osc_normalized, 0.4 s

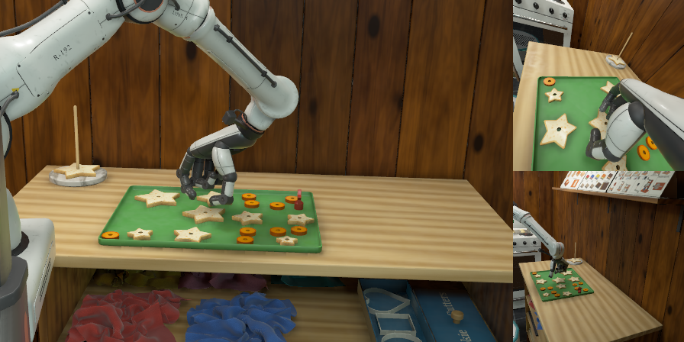R 486 -391 52, -16 16 -97, 77 64 -2, 27, tips 23 32 155, 23 100 157, 8 62 106, -14 57 94, -30 56 85. Base. Camera -947 -254 573, 94 -17 -29, -17 -99 3

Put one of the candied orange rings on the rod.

[-0.430, -0.288, -0.059, 0.009, 0.038, 0.214, 0.61, 0.000, 0.000, 0.000, 0.000, 0.000, 0.000, 0.000, 0.000, 0.000, 0.000, 0.000, 0.000, 0.000, 0.000, 0.000, 0.000, 0.000, 0.000]
